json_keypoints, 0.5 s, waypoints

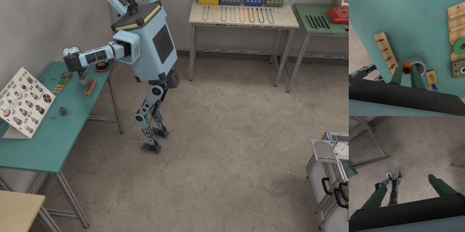R 330 -332 992, 0 1 -100, 0 -100 -1, 110. L 422 295 915, 0 1 -100, 94 -33 0, 21. Base. Camera -827 1625 2107, 25 -67 -70, -94 -34 -2
{"right": {"points": [330.3, -333.0, 1112.4, 329.7, -266.7, 993.1, 329.7, -396.7, 991.7]}, "left": {"points": [422.1, 294.1, 1035.2, 441.3, 287.9, 915.1, 402.5, 301.7, 915.2]}, "base": [0.0, 0.0, 0.000]}

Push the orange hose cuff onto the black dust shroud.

{"right": {"points": [330.3, -333.1, 1112.2, 329.7, -266.7, 993.0, 329.6, -396.7, 991.5]}, "left": {"points": [394.3, 101.0, 1091.8, 401.5, 94.6, 971.8, 386.2, 107.8, 971.9]}}
